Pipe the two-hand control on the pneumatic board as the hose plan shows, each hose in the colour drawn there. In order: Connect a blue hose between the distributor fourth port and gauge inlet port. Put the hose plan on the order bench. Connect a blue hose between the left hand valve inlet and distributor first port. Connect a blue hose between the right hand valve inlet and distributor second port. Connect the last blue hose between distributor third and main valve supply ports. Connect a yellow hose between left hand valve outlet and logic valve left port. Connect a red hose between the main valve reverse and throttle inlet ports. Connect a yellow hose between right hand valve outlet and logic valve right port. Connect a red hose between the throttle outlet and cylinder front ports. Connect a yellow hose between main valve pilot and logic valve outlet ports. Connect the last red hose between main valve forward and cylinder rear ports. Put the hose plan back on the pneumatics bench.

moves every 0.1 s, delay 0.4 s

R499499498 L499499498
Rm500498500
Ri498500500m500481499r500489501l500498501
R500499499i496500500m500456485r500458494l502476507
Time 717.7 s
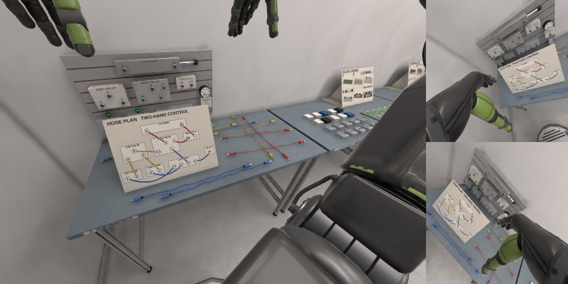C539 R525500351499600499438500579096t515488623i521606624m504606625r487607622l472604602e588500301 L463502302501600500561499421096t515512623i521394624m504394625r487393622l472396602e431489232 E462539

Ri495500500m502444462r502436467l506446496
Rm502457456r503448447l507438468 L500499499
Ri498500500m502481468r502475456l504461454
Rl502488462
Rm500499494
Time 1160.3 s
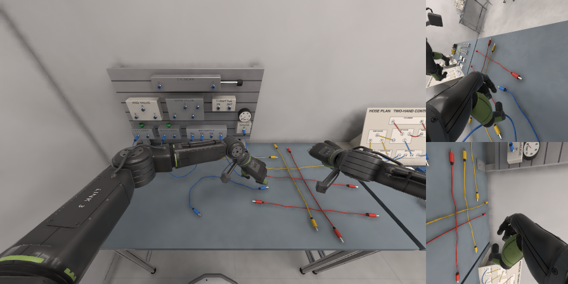C541 R613604345563571530457500590012t517528606i517566608m506544574r490540566l479539559e636551248 L544628340507593535410491543013t518473607i517433608m506456575r490460566l479461560e452571309 E500540

L457480495509490502500
L457480495509490502500e464484489
L457483496508489501500
L457488497506487500500
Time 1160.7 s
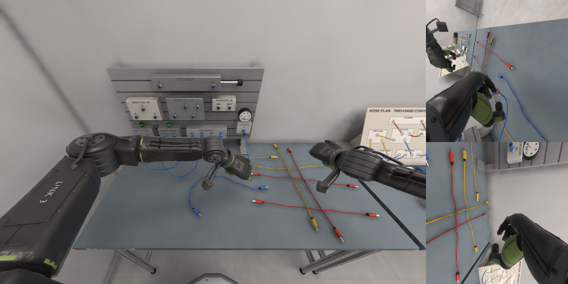C541 R613604345563571530457500590012t517528606i517566608m506544574r490540566l479539559e636551248 L528620339501588548406484532013t518473607i517433608m506456575r490460566l479461560e432561309 E500540

L457491498504485499500
R499499499 L457491498503484499500
L456491498503484499500
L456492497504485499500
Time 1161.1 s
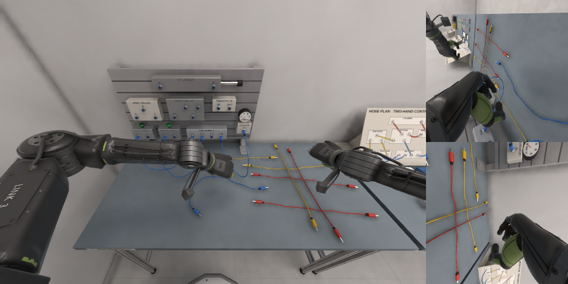C541 R613605345564571530457500590012t517528606i517566608m506544574r490540566l479539559e636551248 L508612338490580560403479512013t518473607i517433608m506456575r490460566l479461560e416555304 E500540

L457492497504485499500e473498479
L457491498504484499500
L457491498503484499500
L456491498503485499500
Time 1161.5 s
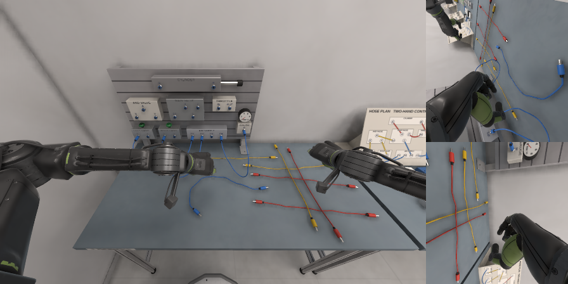C541 R613605345563571530457500590012t517528606i517566608m506544574r490540566l479539559e636551248 L491609338480577560402481491013t518473607i517433608m506456575r490460566l479461560e403556296 E500540

L456492499504485499500
L456492499504484499500
L459492498503485499500
L463492498503486499500e485496477
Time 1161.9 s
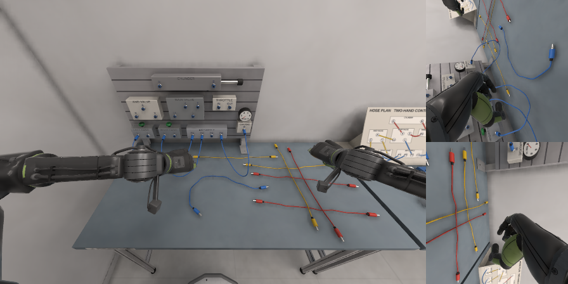C541 R613604345563571530457500590012t517528606i517566608m506544574r490540566l479539559e636551248 L470604337466574558407485465013t518473607i517433608m506456575r490460566l479461560e391555286 E500540

L469493499503489500500
L477495499502492500500
L486497499501495500500
hold
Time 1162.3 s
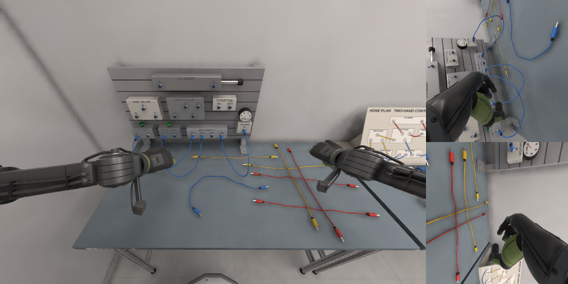C541 R613604345563571530457500590012t517528606i517566608m506544574r490540566l479539559e636551248 L452600336455572553417489445013t518473607i517433608m506456575r490460566l479461560e382555274 E500540

hold
hold
hold
hold
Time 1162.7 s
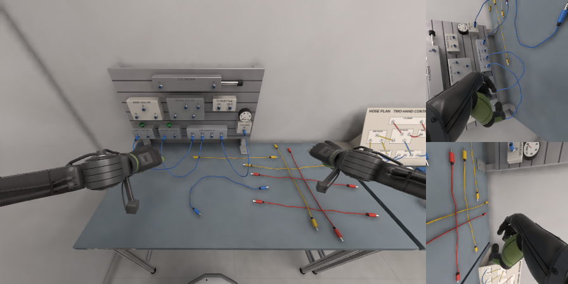C541 R613605345564571530457500590012t517528606i517566608m506544574r490540566l479539559e636551249 L443599336450571550423491437013t518473607i517433608m506456575r490460566l479461560e378555268 E500540

L500500499
hold
L500500499
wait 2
B501501500
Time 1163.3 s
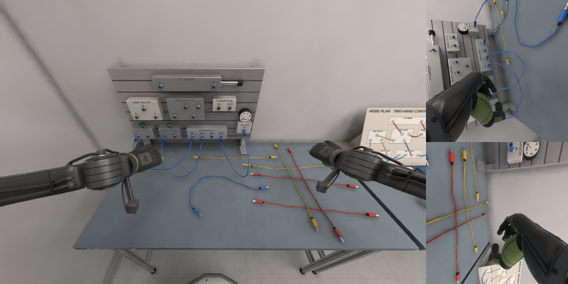C541 R613605345564571530457500590012t517528606i517566608m506544574r490540566l479539559e636551248 L443599336450571550423490436013t518473607i517433608m506456575r490460566l479461560e378555268 E500540

B506507500
B515518500
B524530499
B531539499
B533542500
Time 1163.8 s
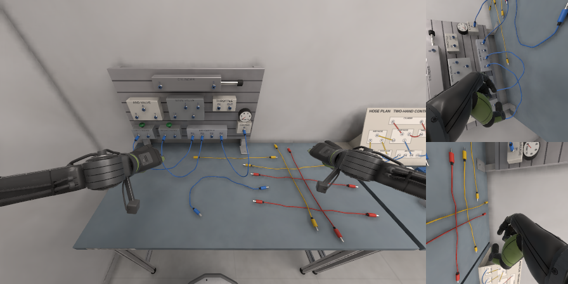C541 R613605345563571530457500590012t517528606i517566608m506544574r490540566l479539559e636551249 L443599337450571550423490436013t518473607i517433608m506456575r490460566l479461560e378555268 E500540

B531539500
B525531500
B515519499
hold
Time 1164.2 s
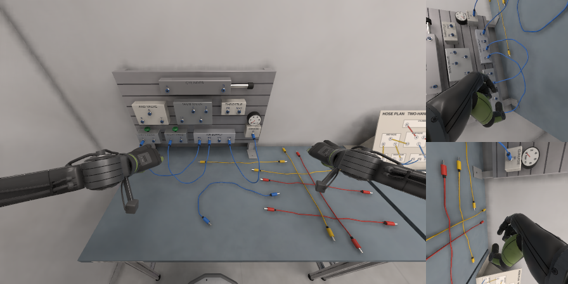C540 R612605345563571530457500590012t517528606i517566608m506544574r490540566l479539559e634551250 L442599337450571550424490436013t518473607i517433608m506456575r490460566l479461560e376555268 E500540

hold
hold
hold
hold
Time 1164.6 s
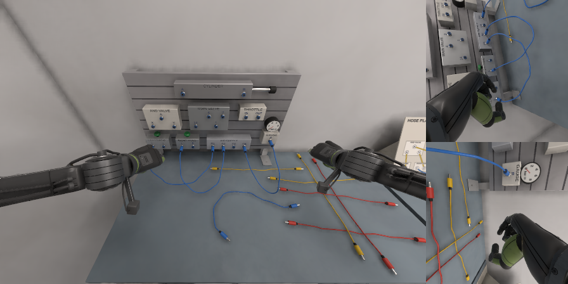C541 R615604344564571530457501590012t517528606i517566608m506544574r490540566l479539559e639551246 L444600335450572549423491437013t518473607i517433608m506456575r490460566l479461560e381555266 E500540

hold
hold
hold
hold
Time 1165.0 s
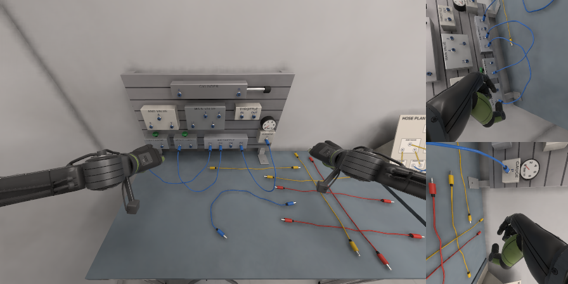C540 R613605345563571530457500590012t517528606i517566608m506544574r490540566l479539559e635551249 L443599337450571550423490436013t518473607i517433608m506456575r490460566l479461560e377555269 E500540

hold
R491501497500502500500 L498498500500501501500
R481503494500504500500 L496496502499503502500
R471505491500505500500 L494494503499505502500
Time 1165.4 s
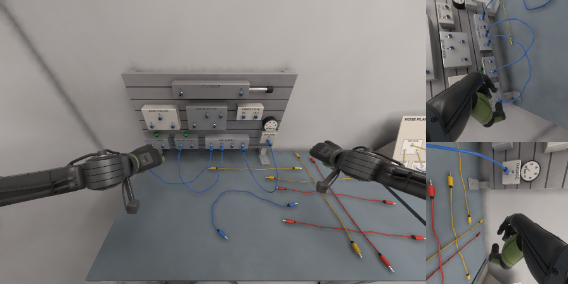C541 R613604345564571530457500590012t517528606i517566608m506544574r490540566l479539559e637551248 L443600336450571549423490436013t518473607i517433608m506456575r490460566l479461560e378555268 E500540

R465507489500507500500 L493493503499506503500
R459509486500508500500 L492492503499507504500
R456510484500508500500e479494547 L492491504499507504500
R455510484500509500500 L492490504499508504500
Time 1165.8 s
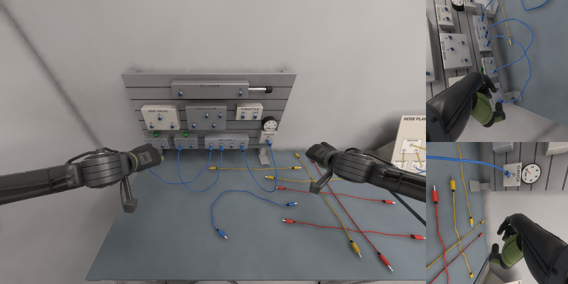C541 R609606343564571528461500592012t517528606i517566608m506544574r490540566l479539559e636551251 L442599337450571550422488439013t518473607i517433608m506456575r490460566l479461560e378555268 E500540

R456510485500509500500 L491490504499508504500
R456510485499509500500 L491490504499507504500
R457510484499509500500 L492491504499507504500
R457510485500509500500e454510546 L492490504499508504500
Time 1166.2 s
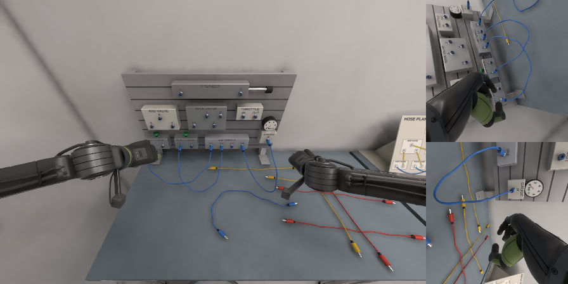C541 R591610337567571520471500596012t517528606i517566608m506544574r490540566l479539559e630549267 L440595339451569554417483447013t518473607i517433608m506456575r490460566l479461560e376553264 E500540

R458510485500510500500 L493490504498508504500
R461510484500512500500e449509537 L493491504498507504500
R465511482499514500500e446504532 L493492503499507504500
R467509482500515500500e443492528 L492490503499508504500e500500497
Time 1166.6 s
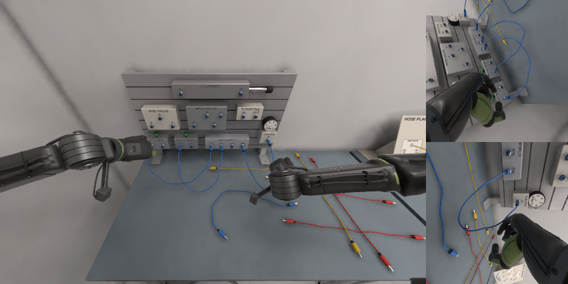C541 R575614331569572512483500598012t517528606i517566608m506544574r490540566l479539559e616551287 L437592341453567558413477456013t518473607i517433608m506456575r490460566l479461560e375551261 E500540

R469508482500515500500e442487522 L493489503499508505500e500500499
R469509482500515500500e443490516 L493490504499507505500
R469509482500515500500e448496511 L493490504499507504500e500495500
R469510482500516500500e452501507 L494490504499508504500e500492499
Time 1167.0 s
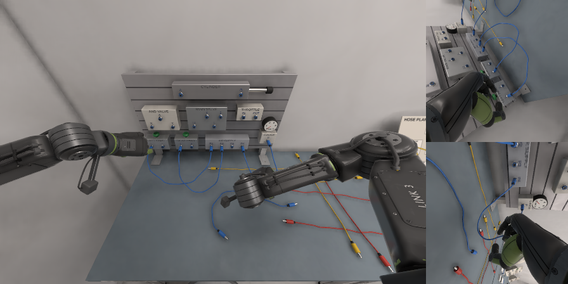C541 R557620323570572498503500600012t517528606i517566608m506544574r490540566l479539559e595555303 L433589343457565562410470468013t518473607i517433608m506456575r490460566l479461560e375550258 E500540

R470510482500516500500e455503504 L494488505499508504500
R470513481499515500500e459508501 L494492504498507504500e500497500
R469509482500515501500e462508499 L494489504499507504500
R470512479500514501500e464512497 L493491503499508505500e501501502
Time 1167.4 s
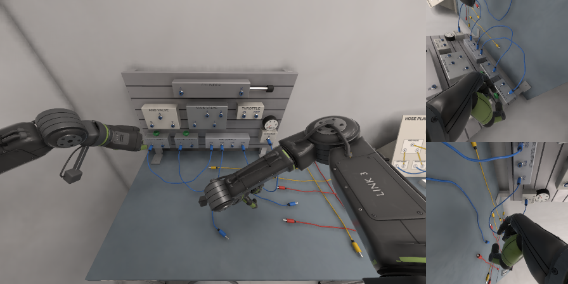C541 R545623316569571485522500598012t517528606i517566608m506544574r490540566l479539559e571550311 L430584345459564565409465478013t518473607i517433608m506456575r490460566l479461560e375549258 E500540

R471513476500513501500e465514495 L494489504499508505500
R472517472499513500500 L494491503498507505500
R474517472500512500500e470520492 L494489504499507504500
R480522477500509501500 L494491504499507504500
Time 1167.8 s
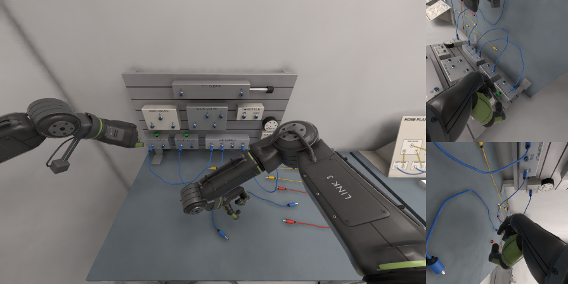C541 R529629307562571468546500589012t517528606i517566608m506544574r490540566l479539559e553554311 L427581348463563569410458490013t518473607i517433608m506456575r490460566l479461560e375547257 E500540

R487524485500505501500 L495491503499506503500
R495522492e494524494 L497493502499505502500
R500517498 L499495501499503502500
R501509500 L500497500
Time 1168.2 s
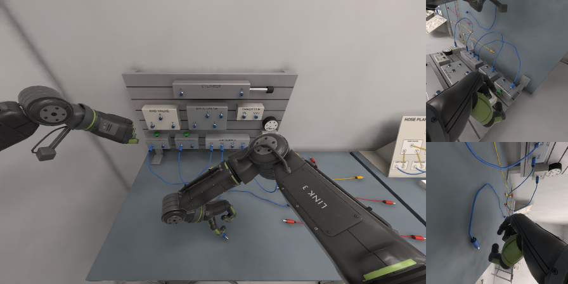C541 R517636295556571457561500579012t517528606i517566608m506544574r490540566l479539559e539561309 L424577350467562571412452501013t518473607i517433608m506456575r490460566l479461560e376546258 E500540

hold
R501499499500500500500
hold
R501499499
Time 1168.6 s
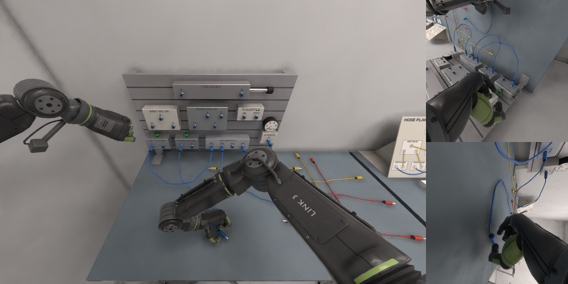C541 R515646293554571455564500577012t517528606i517566608m506544574r490540566l479539559e536570306 L423575351470562572414450507013t518473607i517433608m506456575r490460566l479461560e376546260 E500540

hold
R502500499 L502498499
R503500499 L503498499
hold
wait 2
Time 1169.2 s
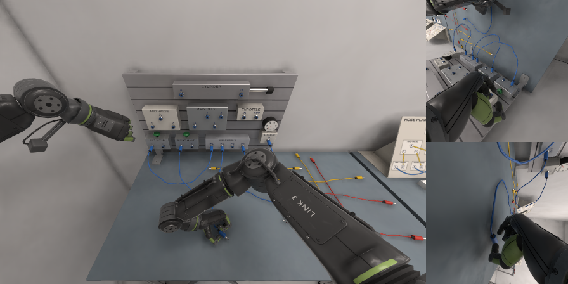C541 R515646293554571455564500577012t517528606i517566608m506544574r490540566l479539559e536571306 L422575351470562572414450507013t518473607i517433608m506456575r490460566l479461560e376546260 E500540

R500500499
R500501499501500500500
R501503499
R501503499e501506499
R501502499
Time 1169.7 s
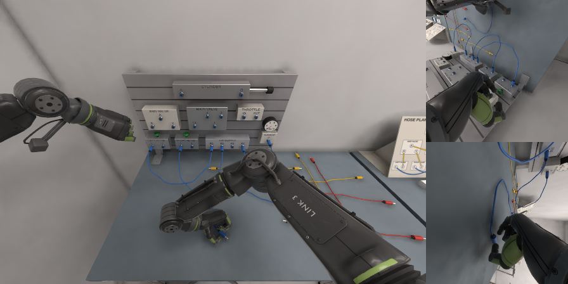C541 R515646292554571455564500577012t517528606i517566608m506544574r490540566l479539559e536571306 L423575351470562572414450507013t518473607i517433608m506456575r490460566l479461560e376545260 E500540

R501502499
R501502500 L501498499
R501503499
R501499499
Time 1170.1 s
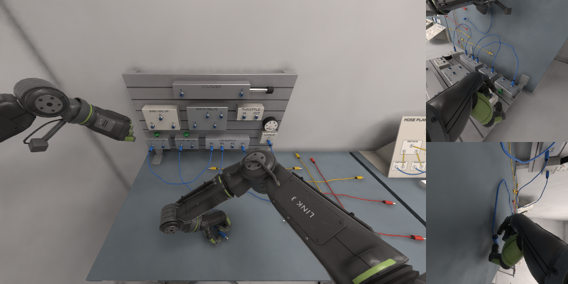C541 R515647292554571456564500577012t517528606i517566608m506544574r490540566l479539559e536572306 L423575351470562572414450507013t518473607i517433608m506456575r490460566l479461560e376545260 E500540

Rt500499501
hold
hold
hold
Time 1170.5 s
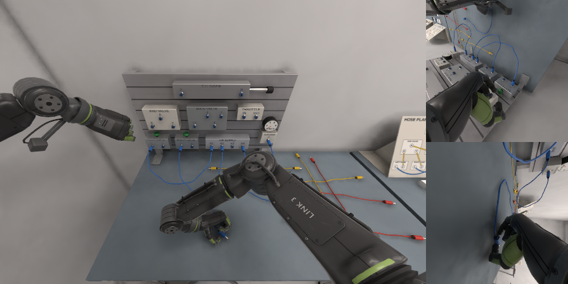C541 R515648293554571456564499577012t517528606i517566607m506544574r490540566l479539559e536573306 L423575351470562572414450507013t518473607i517433608m506456575r490460566l479461560e376545260 E500540

hold
Rt501505500i501495500
hold
Ri500495500
R500500499i500495500
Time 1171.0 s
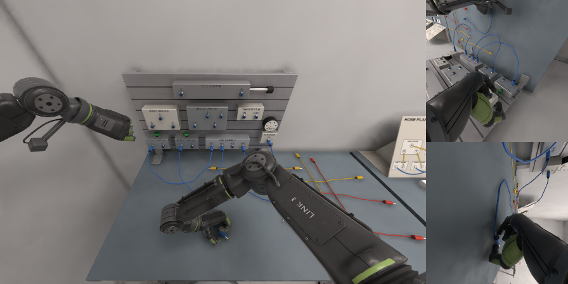C541 R515648293554571456564500577013t517527606i517567608m506544574r490540566l479539559e536573306 L423575351470562572414450507013t518473607i517433608m506456575r490460566l479461560e376545260 E500540

Ri500495500
R501500499t500502500i501495500
Rt500503500i501495500
Rt500500499i500499499
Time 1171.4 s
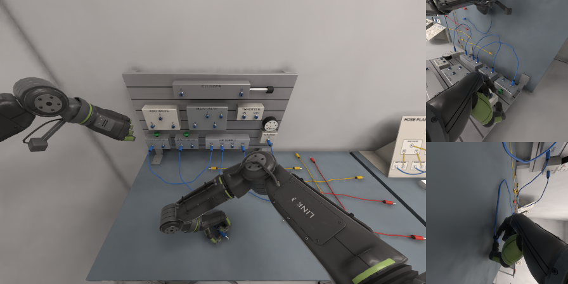C541 R515648293554571456564500577006t517532606i518562608m506544574r490540566l479539559e536573306 L423575351470562572414450507013t518473607i517433608m506456575r490460566l479461560e376545260 E500540

Rt501503498i501496498m500500499r500500499l500500499
Rt501506496i501494496m500500497r500500497l501500497
Rt501507497i501493497
R501499499i501492496m500500497r500500497
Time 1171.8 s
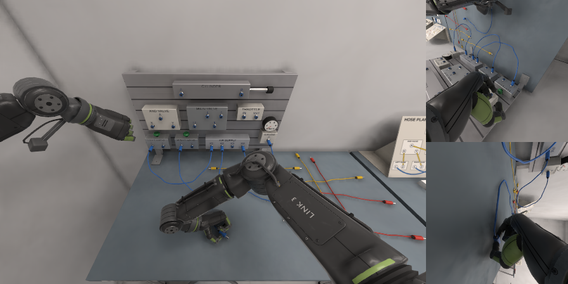C541 R515648293554571456564499577003t517533607i518559608m506543574r490540566l479539559e536573306 L423575351470562572414450507013t518473607i517433608m506456575r490460566l479461560e376545260 E500540

R501496499t501507497m500500497r500500497l501501497
R501492499m500500497
R500490499t500504498i501494498m500500497r500500497
R500491499i501495498m500500497r500500497l500500498e498491501
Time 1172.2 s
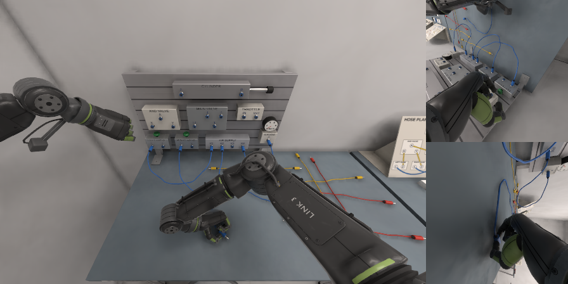C541 R515648293554571456564500577002t518534606i518558608m506544571r490540563l479539557e536573306 L423575351470562572414450507013t518473607i517433608m506456575r490460566l479461560e376545260 E500540

R501494499m500500497
R501497499m500500497r500501498l500501498
Rm500501498l500501499
hold
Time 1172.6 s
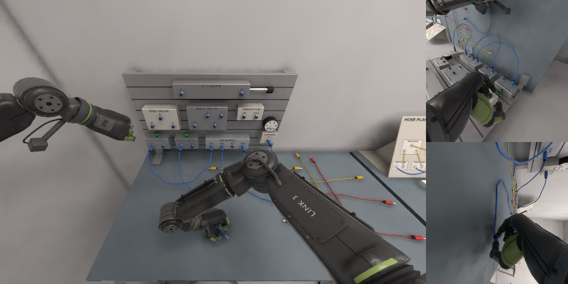C541 R515645293554571456564500577002t518534606i518558608m506544567r490540560l480540554e536572306 L423575351470562572414450507013t518473607i517433608m506456575r490460566l479461560e376545260 E500540

R502499500r499501499l499501500
R504497503500498500500
R506495506500495500500
R509493509500492500500
R511492512500489500500e509492504
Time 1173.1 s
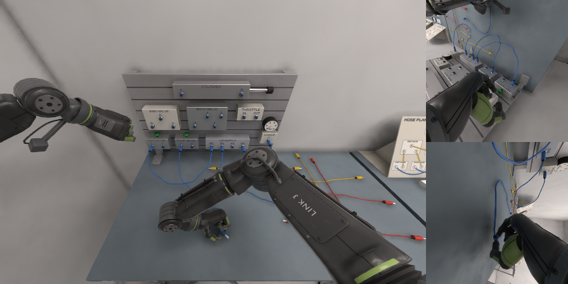C541 R515644293554571456564500577002t518534606i518558608m506544564r491541558l479541552e536570306 L423575351470562572414450507013t518473607i517433608m506456575r490460566l479461560e376545260 E500540

R513491514500487500500
R514490515500487500500e515491505
R515489516500486500500
R514489516500486500500e518491505
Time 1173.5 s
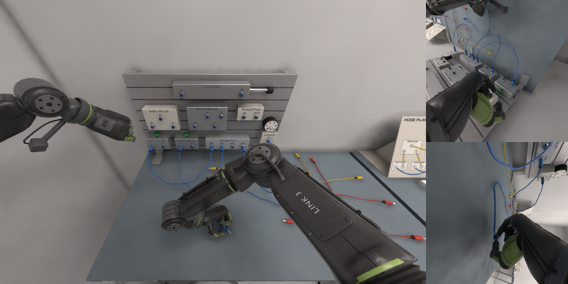C541 R517643295557571459558500581002t518534606i518558608m506545564r490542557l478541552e537568307 L423575351470562572414450507013t518473607i517433608m506456575r490460566l479461560e376545260 E500540

R510490514500486500500e517494504
R507491512500486500500i501494497m500500499r500501499l501500499e514495503
R505490511499486500500i501495497e512494502
R504491511499486500500e513495502
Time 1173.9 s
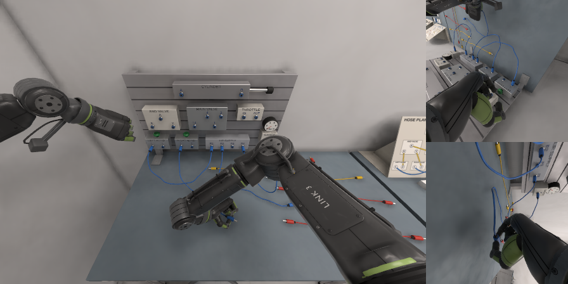C541 R523638304565571473539500592002t518534606i518558608m506545564r490542557l478541552e543563309 L423575351470562572414450507013t518473607i517433608m506456575r490460566l479461560e376545260 E500540

R504490511499486500500
R504491510499486500500t500503499
R504490510500487500500
R505491511499487501500
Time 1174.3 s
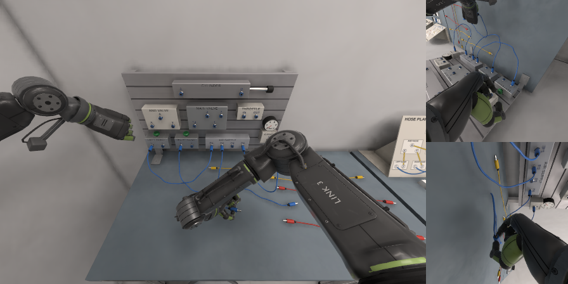C541 R526634310569571486519501598002t518534606i518558608m506545563r490542557l478541551e550560311 L423574351470562572414450507013t518473607i517433608m506456575r490460566l479461560e376545260 E500540

R505491511499486501500
R505490511499486500500
R505490510499486500500e514487499
R504490511499486500500
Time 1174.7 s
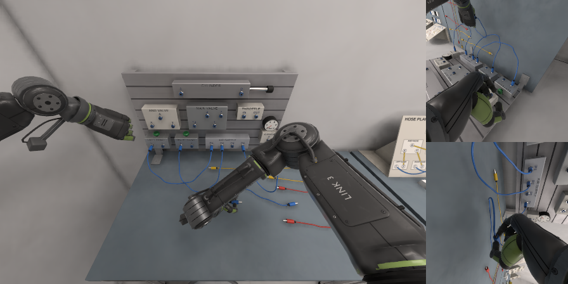C541 R527630315571571498501502600003t518534606i519558608m506544563r490543556l478541551e554555311 L423574351470562572414450507013t518473607i517433608m506456575r490460566l479461560e376545260 E500540

R504491511499486500500
R504491511499487500500
R503491510499487500500e520492498
R502491510499486500500e523498497
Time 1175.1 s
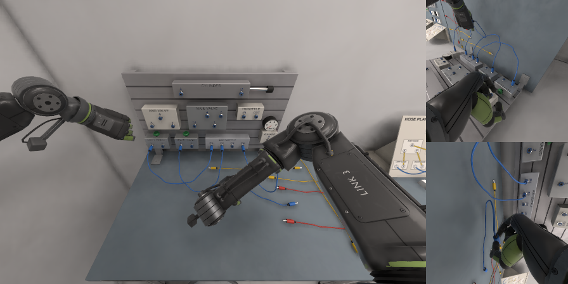C541 R529626321569571512478505597003t518533606i519558608m506544563r490543556l478541551e560548311 L423574351470562572414450507013t518473607i517433608m506456575r490460566l479461560e376545260 E500540

R502491511499486500500
R502492510499486499500t499504498
R502491510500486499500t499503498
R502491510499487500500
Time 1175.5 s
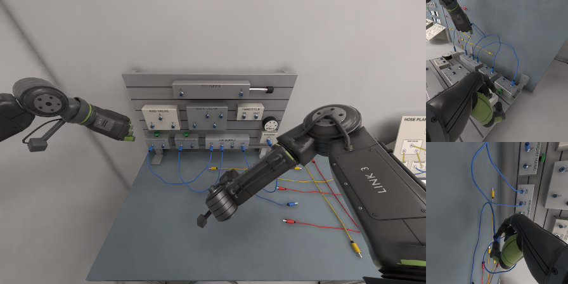C541 R530624326566571523461506592003t518533606i519558608m506544563r490543556l478541551e567543311 L423575351470562572414450507013t518473607i517433608m506456575r490460566l479461560e376545260 E500540

R502491511499487500500
R503491511499486499500
R503492510499486499500t500504498
R502492510499486499500e522495491
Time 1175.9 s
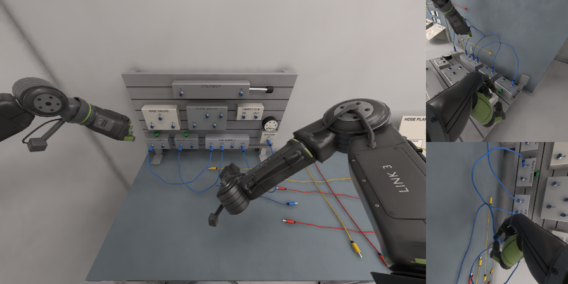C541 R530620332560571537441508580002t517534606i519558608m506544563r490543556l478541551e575540309 L422575351470562572414450507013t518473607i517433608m506456575r490460566l479461560e376545260 E500540

R502492511499486500500i501494497e525501491
R501492512499486500500
R501495513499487500500e522504491
R501497513500487500500t500506497i501493496e522510491
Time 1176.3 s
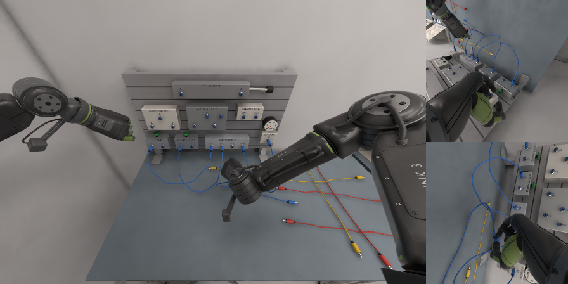C541 R530616338553571547426511566002t517534606i519558608m506544563r490543556l478541551e583535305 L422575351470562572414450507013t518473607i517433608m506456575r490460566l479461560e376545260 E500540

R501497513500486500500i502492496
R501495514500486500500t501508497i502491495
R501497514500486500500t501508496i502490494r500501499e513502492
R500497514500486500500m500501500e514507493
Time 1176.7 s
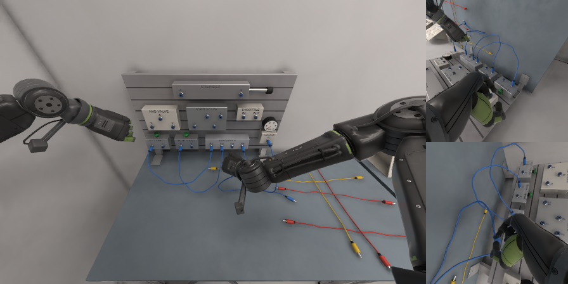C541 R529615343544571555415512552002t517534606i518558608m506544563r490543556l478541551e593535302 L422575351470562572414450507013t518473607i517433608m506456575r490460566l479461560e376546260 E500540

R500497514500486500500
R500497515499486500500
R501501517497487500500e499494499
R501503519496488501500
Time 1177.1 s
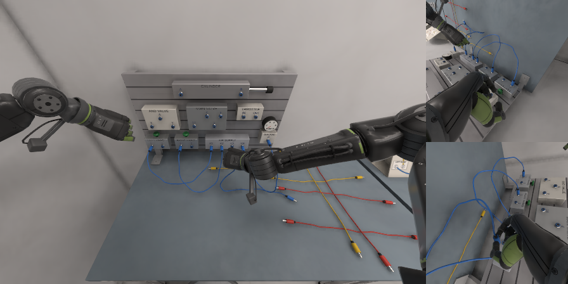C541 R529613350532571563407513534002t517534606i519558608m506544563r490543556l478541551e600536298 L422575351470562572414450507013t518473607i517433608m506456575r490460566l479461560e376545260 E500540

R501504519495489502500e486487505
R500503518494490502500t500507497i501492496e476479507
R499502514495493502500t500504498i501494497
R500500510497496501500t500503498i501495497
